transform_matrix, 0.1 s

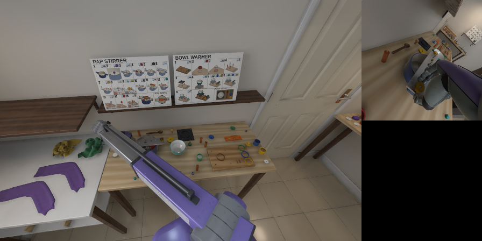R 733 208 107, 0 0 -100, -21 -98 0, 31, tips 14 23 122, 23 70 123, 5 69 122, -8 29 67, -17 31 59. Base. Camera 31 137 892, 66 -31 -69, -43 -90 0
matrix: 0.978 -0.209 -0.003 0.733 -0.209 -0.978 -0.002 0.208 -0.002 0.002 -1.000 0.107; gripper: 0.031; thumb: 0.014 0.023 0.122; index: 0.023 0.070 0.123; middle: 0.005 0.069 0.122; ring: -0.008 0.029 0.067; little: -0.017 0.031 0.059
base: 0.000 0.000 0.000

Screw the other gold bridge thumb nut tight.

matrix: 0.985 -0.175 -0.004 0.732 -0.175 -0.985 -0.003 0.209 -0.003 0.003 -1.000 0.107; gripper: 0.030; thumb: 0.015 0.025 0.122; index: 0.024 0.070 0.123; middle: 0.006 0.070 0.122; ring: -0.008 0.030 0.074; little: -0.017 0.032 0.065
